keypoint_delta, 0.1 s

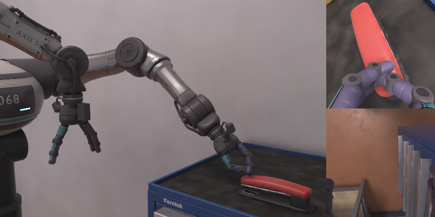R -169 195 652, 0 100 0, 64 0 77, 83, tips 0 -50 96, 8 49 97, -8 49 97. L 179 252 710, 59 64 -49, -81 45 -38, 0, tips 0 -1 90, 8 6 95, -8 1 96. Camera 307, 0 17 99, 100 0 0

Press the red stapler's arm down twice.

R500500500 L502496499501500500501501500t500504501i500493503m500497502
